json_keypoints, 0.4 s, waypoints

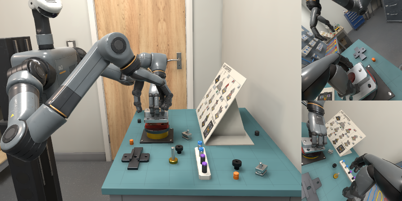R 515 -291 225, 0 -1 -100, 90 43 0, 59, tips 17 9 124, 27 84 125, 6 84 124, -16 85 121. L 505 -32 121, 1 1 -100, 0 100 1, 46, tips 17 -15 124, 26 -77 125, 6 -77 125, -15 -78 121. Base. Camera 595 -1046 467, -10 95 -28, 99 9 -6
{"right": {"points": [514.6, -290.6, 344.9, 478.9, -308.2, 225.1, 550.3, -274.6, 224.8], "thumb": [17.0, 8.8, 123.6], "index": [27.0, 84.3, 124.5], "middle": [5.6, 84.3, 124.3], "ring": [-16.0, 84.7, 121.1]}, "left": {"points": [503.4, -33.3, 241.1, 504.9, 0.7, 121.4, 504.7, -65.1, 120.8], "thumb": [16.8, -14.9, 123.8], "index": [26.3, -77.0, 124.5], "middle": [5.6, -77.4, 124.6], "ring": [-15.4, -77.8, 120.8]}, "base": [0.0, 0.0, 0.000]}

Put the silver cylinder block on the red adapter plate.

{"right": {"points": [514.6, -290.4, 344.3, 479.2, -307.8, 224.4, 550.0, -274.4, 224.2], "thumb": [16.9, 9.0, 123.6], "index": [27.1, 83.0, 124.6], "ring": [-16.3, 84.8, 121.1]}, "left": {"points": [504.2, -31.8, 231.1, 504.8, -6.8, 111.0, 504.7, -57.6, 111.2], "thumb": [19.8, -49.1, 114.6], "index": [24.3, -56.5, 119.7], "middle": [5.6, -65.0, 121.6], "ring": [-15.4, -73.5, 120.1]}, "base": [-0.3, 0.0, 0.000]}
